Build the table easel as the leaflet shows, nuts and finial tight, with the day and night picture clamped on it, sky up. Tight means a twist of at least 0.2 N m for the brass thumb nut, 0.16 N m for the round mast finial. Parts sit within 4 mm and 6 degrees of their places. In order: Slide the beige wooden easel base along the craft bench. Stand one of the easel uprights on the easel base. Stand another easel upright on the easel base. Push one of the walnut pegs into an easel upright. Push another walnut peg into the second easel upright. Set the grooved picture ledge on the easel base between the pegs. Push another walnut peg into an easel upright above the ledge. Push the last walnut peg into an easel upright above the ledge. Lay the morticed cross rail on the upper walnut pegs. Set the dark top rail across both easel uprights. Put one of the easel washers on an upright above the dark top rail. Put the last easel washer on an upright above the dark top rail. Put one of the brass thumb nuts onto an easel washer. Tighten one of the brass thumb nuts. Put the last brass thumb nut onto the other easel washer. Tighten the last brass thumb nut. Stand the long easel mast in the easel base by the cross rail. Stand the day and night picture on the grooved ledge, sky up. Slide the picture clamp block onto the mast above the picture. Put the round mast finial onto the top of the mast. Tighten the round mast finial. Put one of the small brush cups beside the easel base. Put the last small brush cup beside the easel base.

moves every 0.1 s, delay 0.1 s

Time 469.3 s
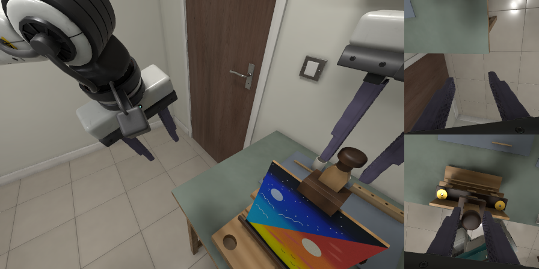C540 R551553290500600500563500423038e607493240 L477572319510593536424530442057e397522301 E515540

hold
hold
hold
hold
R500500499500521500500e495491494
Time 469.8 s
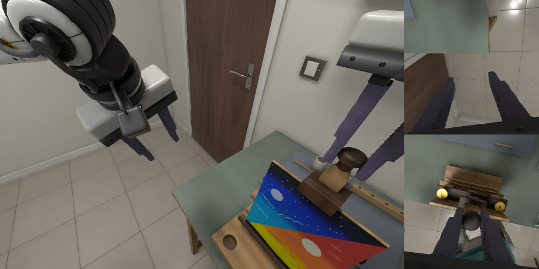C540 R551553290500600500564500423029e607493240 L477572319510593536424530442057e397522301 E515540

R500500499500539500500
R500500500500529500500
R500500500499511500500
hold
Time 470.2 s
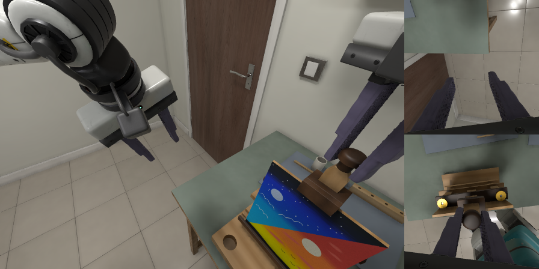C540 R551553290500600500532500405028e605490237 L477573320510593536424530442057e397523301 E515540

R500500500500501500500
R500500500500500500514
R500500500500500500511
hold
hold
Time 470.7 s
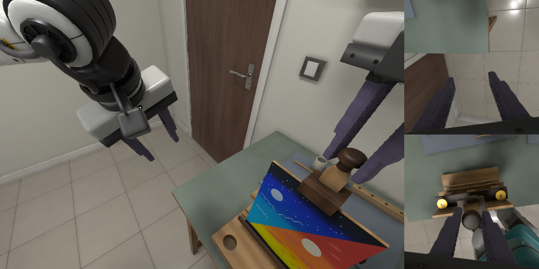C540 R551553290500600500531500405042e605490237 L477573319510593536424530442057e397523301 E515540

hold
hold
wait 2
R500487500 L493494501498491499500
R500474500 L485488503495481498500
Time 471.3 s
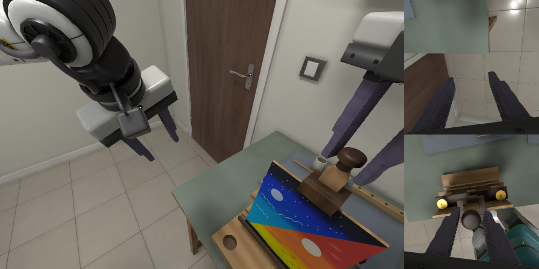C540 R551553290500600500531500405039e605490237 L477573319510593536424530442057e397523301 E515540

R500468500 L478483504492472496500
R502471501500500499515 L473480504491467496500
R514488508502496498500 L471478505490464496500
R527508517503492496500 L472477505490463496500e493491490
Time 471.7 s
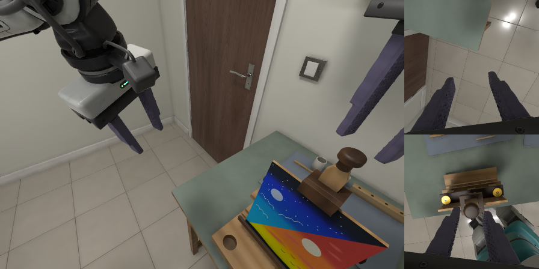C540 R552541290500600500531500405039e602487236 L468566321502596528454526415057e394521299 E515540

R537527522504490495500e515514500 L473477504490463496500e492485486
R540539524505490495500 L473478504490463496500e491482483
R539543524505489495500 L474478504491465496500e492483483
R539543524505489494500 L477480504492468496500e494484484
